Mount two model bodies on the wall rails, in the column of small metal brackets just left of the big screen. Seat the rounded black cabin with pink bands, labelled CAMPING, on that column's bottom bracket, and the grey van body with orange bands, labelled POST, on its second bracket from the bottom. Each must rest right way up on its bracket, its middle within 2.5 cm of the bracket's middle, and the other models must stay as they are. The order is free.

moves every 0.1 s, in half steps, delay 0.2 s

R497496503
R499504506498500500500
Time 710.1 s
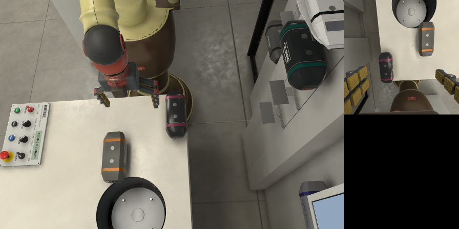C567 R460684336499600501400499497132e441583439

R504514511494498499500
R510534521486496497500
R516552528478492497500
R522570538472490496500
R529582543468488495500
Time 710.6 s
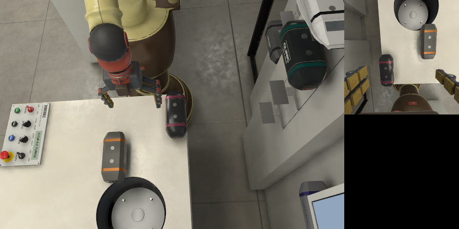C567 R462692340500600492400500494132e441582445

R531588546467488493500
R530590548465486492500
R528590547465486492500
R530588548465486492500
R530588548465486492500
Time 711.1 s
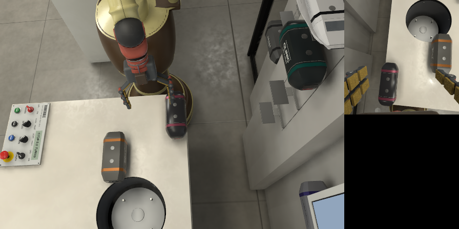C567 R471715352508592463402501482132e441582455

R530590548465486490500
R534590549465490490500
R538590550467492491500
R533582546469502491500
R526572541471514493500
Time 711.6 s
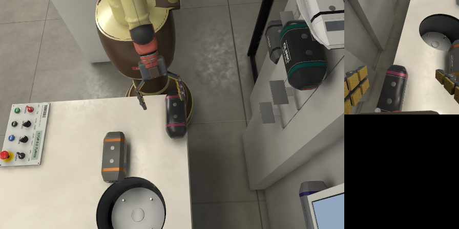C567 R479737363518578440404501473132e446588449

R517560535474522496500
R512550529480524498500
R509540525484520498500
R508532520486516499500
R505524515488512499500
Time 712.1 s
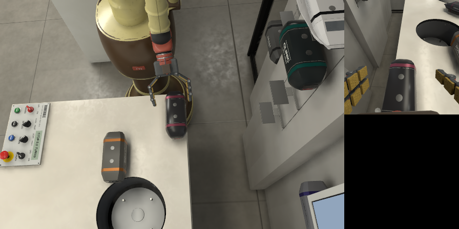C567 R485754372509561421401501489132e468608433

R502516511492508500500
R500508508
R499500504
hold
hold
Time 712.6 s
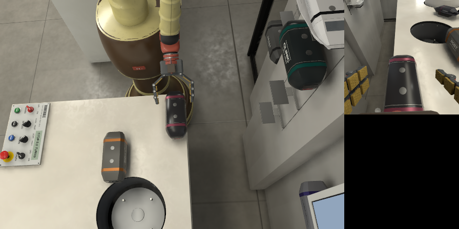C567 R486760374503555417400500497132e482620432

hold
hold
hold
R497494503
hold
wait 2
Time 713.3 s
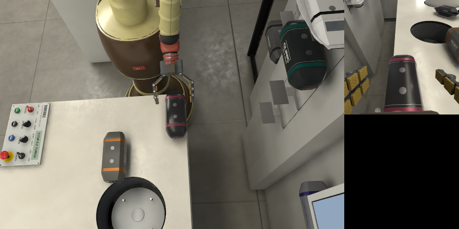C567 R486759375503555417400500497132e482619433

R498508500
R498522498
R497540493
R498554491
R498558491
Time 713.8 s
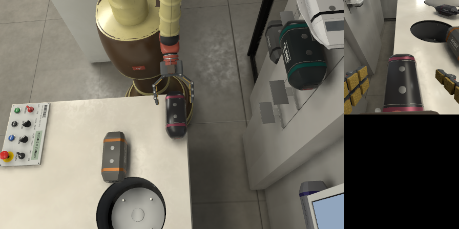C567 R486763374503555417400500497132e484625429

R498556491500500500478
R497548493
R497538497
R498526500
R498514500
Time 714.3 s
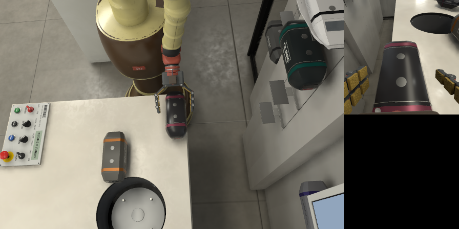C567 R486778371502555417400500497130e489641422

R498504500
hold
hold
R499496504500500500473
hold
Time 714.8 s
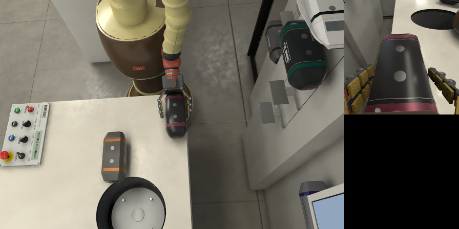C567 R486782370502555417400500497110e489643421

hold
hold
hold
hold
hold
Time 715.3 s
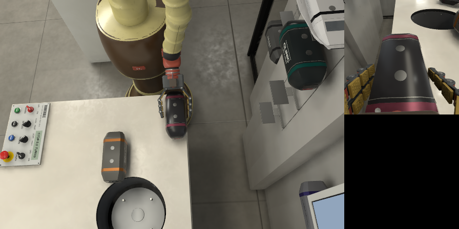C567 R486782371502555417400500497103e489643421

hold
hold
hold
R498496502
R498488500
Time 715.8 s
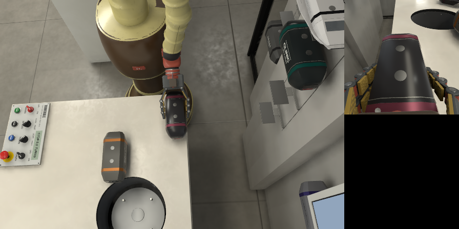C567 R486782371502555417400500497092e489643421

R498476500
R500456502
R499440504
R497430503
R498428500498500500500
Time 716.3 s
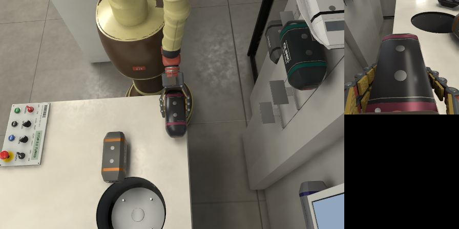C567 R486776371502555417400500497092e487638422

R498444500
R498462500
R498480502
hold
hold
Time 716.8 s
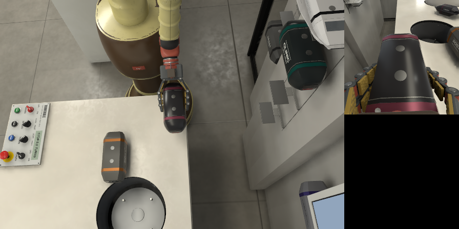C567 R486762371503555417400500497092e481622429

hold
R510496502e515502499
R527496500
R551496499
R569498501500498500500
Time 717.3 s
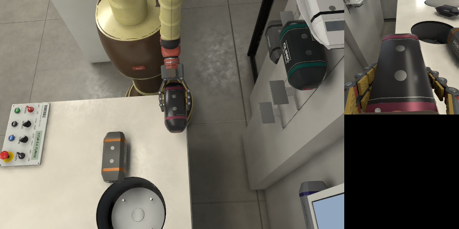C567 R489762370502555416400500497092e483622430

R588496501
R598494500
R605496499500496498500
R605496497
R603496497
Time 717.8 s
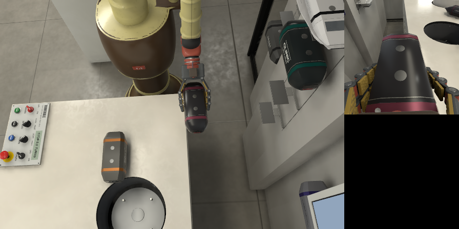C567 R511762370503555416400500496092e493623436

R603496498
R603496498500496500500
R603496498
R598494500500496498500
R592494500
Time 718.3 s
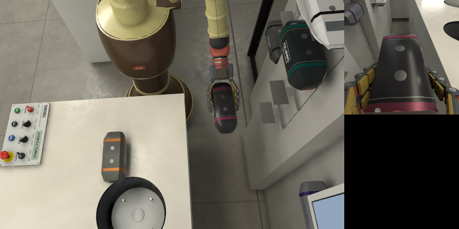C567 R543762369504555416400499494092e508627442

R575494503
R559494503
R540494503
R524494503
R510496502
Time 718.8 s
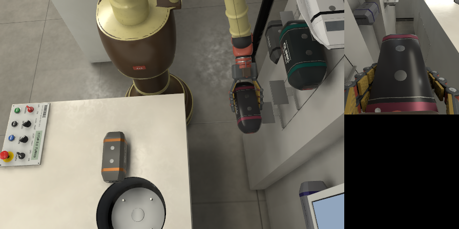C567 R562762369505555417400500494092e515631445

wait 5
R497494503
hold
hold
hold
R508496502
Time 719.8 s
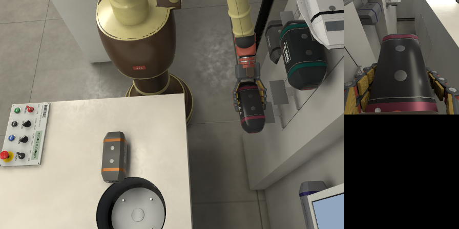C567 R564762369506555417400500493092e515631445

R520496502
R538496504
R550498505
R551498503
R542498503
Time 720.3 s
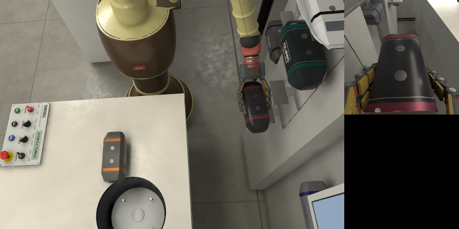C567 R572762369505555417400500493092e519633446

R532496503
R521498505
R515502505
R509506504
R504508501
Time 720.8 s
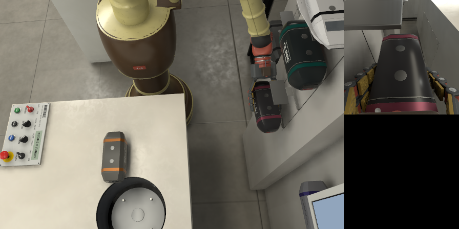C567 R581764369506555417400500493092e523637447

R502508502
hold
hold
hold
R498496502
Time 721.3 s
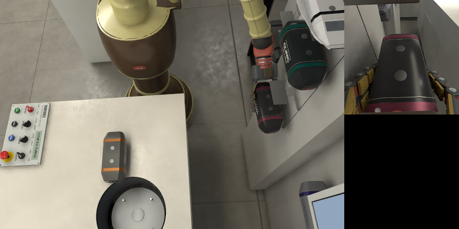C567 R582766370506555417400500493092e524639447

R498498502
R498500502
R498496502
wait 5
R498496502500500500514
R498496502500500500510
hold
hold
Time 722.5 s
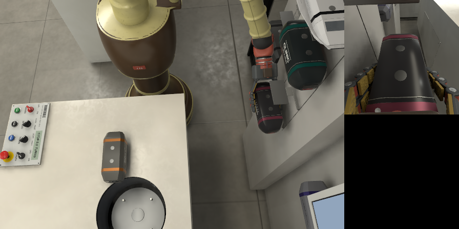C567 R582766369506555417400500493092e524639446

hold
hold
R497494503
R498488510
R496480520
R495470534
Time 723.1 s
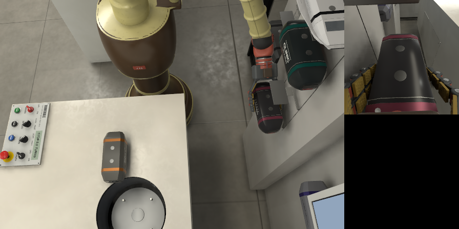C567 R582766370506555417400500493102e524638447

R492462543
R494456552
R494454554
R496452556
R490454553
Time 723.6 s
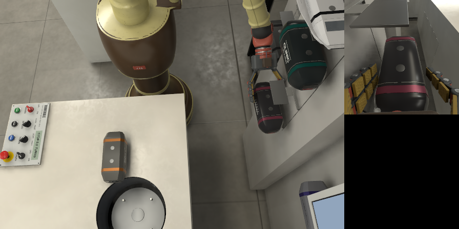C567 R581758379506555417400500493102e521632453

R477458548
R457464537
R426476518
R403486503
R392490496
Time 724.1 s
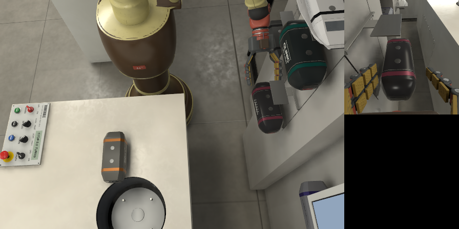C567 R574747392506555417400500492102e513619462

R391490494498502500530
R390494488
R392498480500502502500
R394504472
R395506466
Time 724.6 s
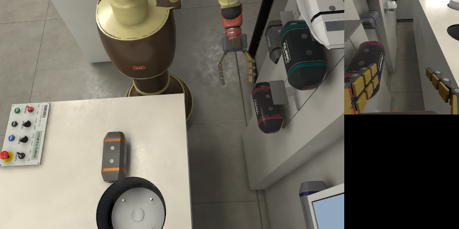C567 R545746390507555417400501493102e500611458

R396508462
R396510460
R396510460
R398510461500504500500
R398510461
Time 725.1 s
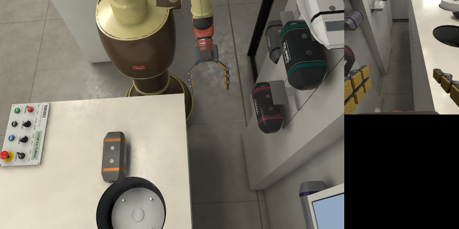C567 R517749379506555417400500493132e489611447

R401508459
R401508459498502502500
R399510459
R398510461
R398508461
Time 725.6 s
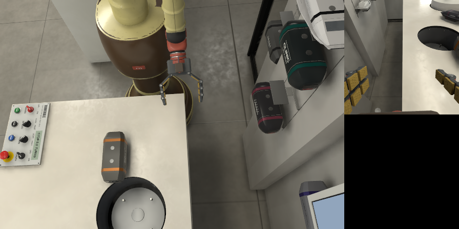C567 R490752367505555417400500494132e474613432

R396506460500504500500
R396506460
R396508460
R397510458
R399510459
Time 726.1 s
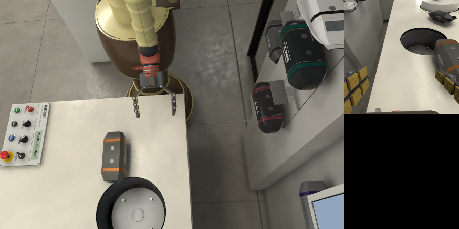C567 R462755356504555417400500495132e450616420

R402508462498504502500
R407508465
R415508469
R423504470500502500500
R434502475
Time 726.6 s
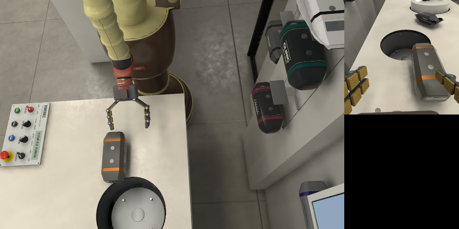C567 R436759344503555416400500496132e428620413

R449502480
R462502487
R473500492
R481498494500502500500
hold
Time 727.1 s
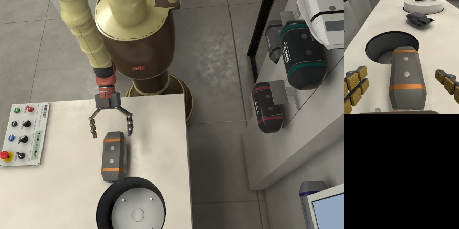C567 R421760338503555416400500497132e418622412

R498496502
hold
hold
hold
hold
R502498500
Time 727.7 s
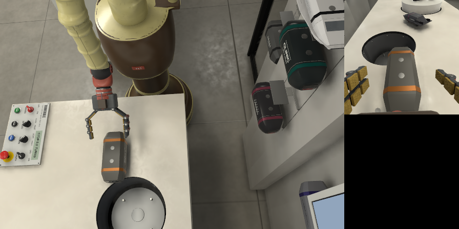C567 R419760337502555416400500497132e417622412

hold
R502498502
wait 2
R501506496
R501520486
R500540473
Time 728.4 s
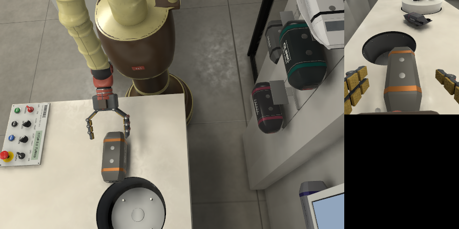C567 R420761337502555416400500497132e418622412

R500554465
R500560463
R500560463500500500477
R501550469
R501538476
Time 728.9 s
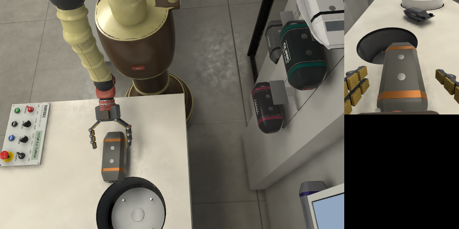C567 R420774328502555416400500497132e417638401

R500524484
R500514492
R501504496
hold
hold
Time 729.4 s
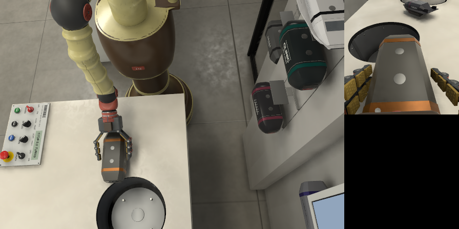C567 R420783322502555416400500498109e417645397

R500496502500500500472
hold
hold
hold
hold
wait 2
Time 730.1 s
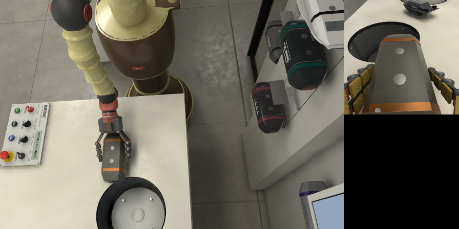C567 R420783322502555416400500498101e417645397

hold
hold
hold
hold
R502488502
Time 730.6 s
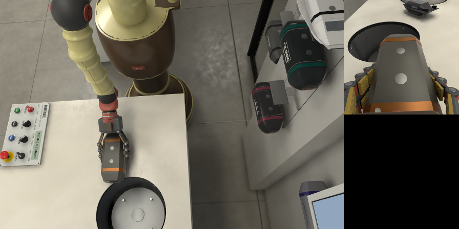C567 R420783322502555416400500498091e417645397

R502476502
R500456502
R500442502
R500430502
R500428502
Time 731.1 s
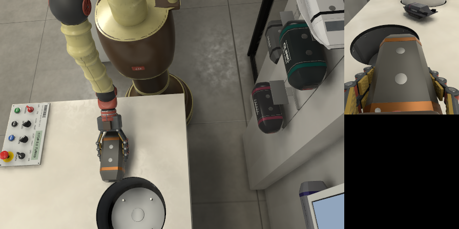C567 R420776322502555416400500498091e418637400

R500442500
R500462500
R500480500
hold
hold
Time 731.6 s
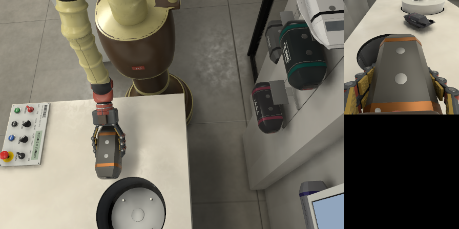C567 R420763322502555416400500498091e420626406

hold
R511492507
R526486512
R547480517
R565474523
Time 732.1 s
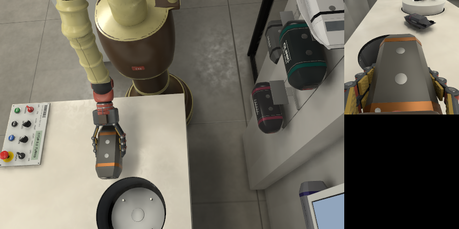C567 R421763323502555416400500498091e420626407

R582468529500498500500
R591464533
R595464534
R593464533500498500500
R591464533
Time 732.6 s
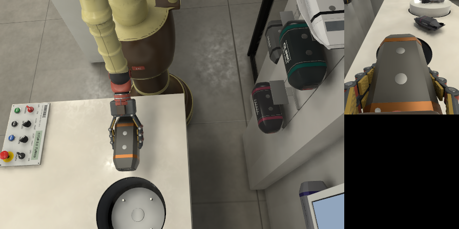C567 R442756330502555416400500498091e434619412

R591464533
R593462533
R593460533498496500500
R591462533
R591466533
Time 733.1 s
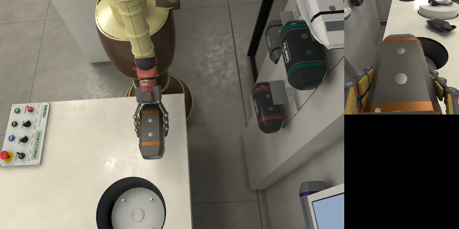C567 R468746339502555416400500497091e452611423

R592464529500498498500
R592464529
R593462531
R593462533500498500500
R593462533
